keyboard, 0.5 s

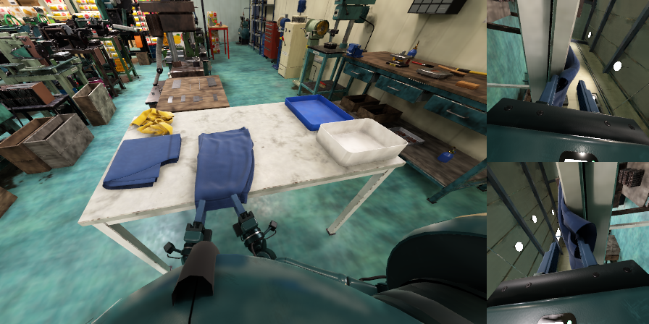R -31 504 323, -45 -18 87, -4 98 18, 37. L -140 504 300, 6 -18 98, 4 -98 -18, 37. Base. Head -12 44. Camera 509, 0 69 72, 100 0 0

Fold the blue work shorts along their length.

R> w1 k1 L> w2 k1
